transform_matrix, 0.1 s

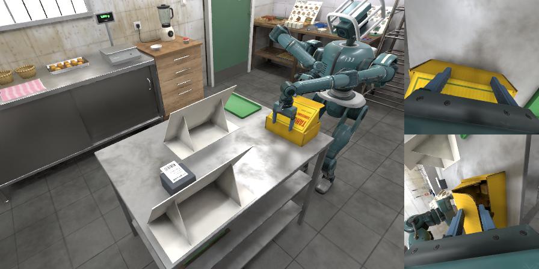R 431 -37 984, 82 2 -58, -58 -2 -82, 34. L 613 19 907, 0 0 -100, 3 -100 0, 90. Base. Camera 1543 588 1634, -46 -65 -60, -79 61 -6
right matrix: 0.032 -0.578 0.815 0.431 -0.999 -0.022 0.024 -0.037 0.004 -0.815 -0.579 0.984; gripper: 0.034
left matrix: 1.000 0.026 -0.004 0.613 0.026 -1.000 0.002 0.019 -0.004 -0.003 -1.000 0.907; gripper: 0.090
base: 0.000 0.000 0.000

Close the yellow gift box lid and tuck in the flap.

right matrix: 0.032 -0.523 0.852 0.433 -0.999 -0.021 0.025 -0.037 0.005 -0.852 -0.523 0.969
